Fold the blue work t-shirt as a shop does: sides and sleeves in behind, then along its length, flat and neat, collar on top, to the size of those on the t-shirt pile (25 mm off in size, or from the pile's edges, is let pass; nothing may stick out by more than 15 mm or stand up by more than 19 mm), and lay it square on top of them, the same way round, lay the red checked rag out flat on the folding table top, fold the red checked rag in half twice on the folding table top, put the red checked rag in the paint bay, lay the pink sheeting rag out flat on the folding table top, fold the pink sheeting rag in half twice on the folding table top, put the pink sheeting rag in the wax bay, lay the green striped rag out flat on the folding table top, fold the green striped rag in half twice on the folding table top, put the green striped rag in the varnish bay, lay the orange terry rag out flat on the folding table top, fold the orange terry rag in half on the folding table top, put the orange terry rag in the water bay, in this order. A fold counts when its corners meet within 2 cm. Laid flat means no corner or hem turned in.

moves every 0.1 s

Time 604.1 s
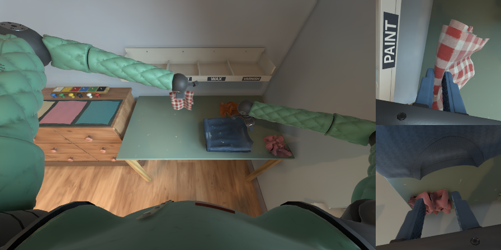C553 R608671380547588500501500600041e672583299 L490620416500575566499566425013e375531353 E500552

L501456511e503480499
L501457512502499500500e503481499
L500456514e504481499
L500457515502500500500e505483499
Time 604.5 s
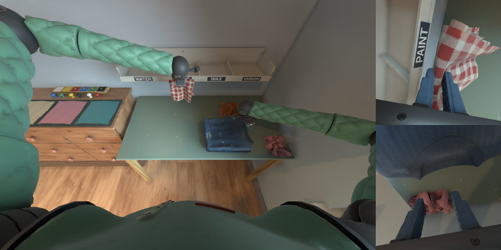C553 R608671381547588500501500600041e672583299 L491602421500573568500568427013e375522351 E500552

L500456517e506482499
L499459516502500500500e506484499
L499460516e507486500
L499469513502500500500e506491501
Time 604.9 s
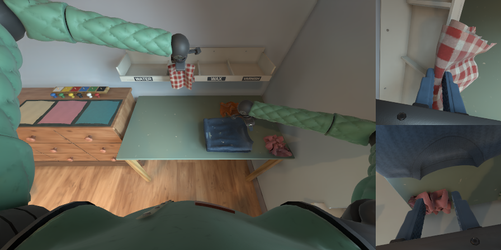C553 R608671381547588500501500600041e672583299 L491584429500572570500570428013e375513349 E500552

L499478509e506495502
L499489504
hold
hold
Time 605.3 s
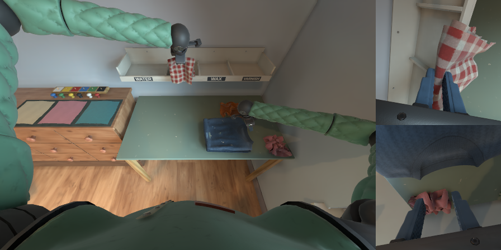C553 R607671381547588500501500600041e672583299 L491579432500571571500571429013e376510349 E500552

hold
hold
hold
L498498498
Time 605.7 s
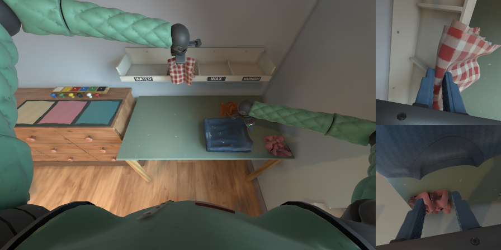C553 R608671380547588500501500600041e672583299 L491579432500571571500571429013e376510349 E500552

hold
hold
hold
L499499498
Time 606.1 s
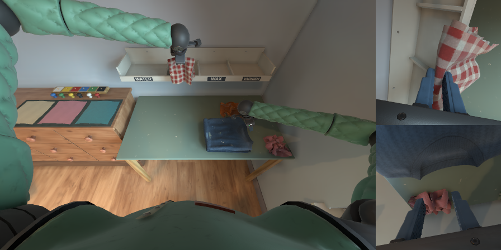C553 R608671380547588500501500600041e672583299 L491579432500571571500571429013e375510348 E500552

hold
hold
hold
hold
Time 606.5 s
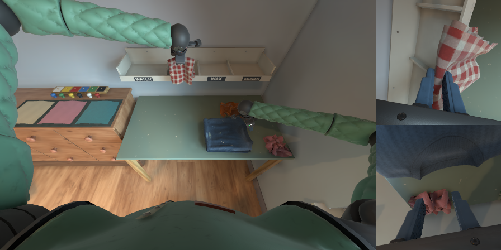C553 R608671380547588500501500600041e672583299 L491579432500571571500571429013e375510348 E500552

hold
hold
hold
hold
L499496506
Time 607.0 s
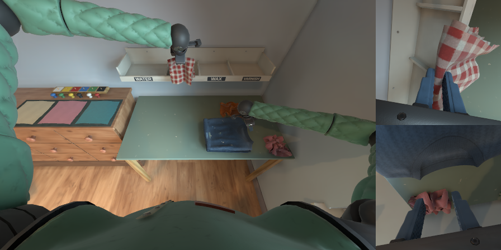C553 R608671380547588500501500600041e672583299 L491579432500571571500571429013e375510348 E500552

L499493515
L499491525501500500500
L500490532502500499500e515504509
L500491534e517504510
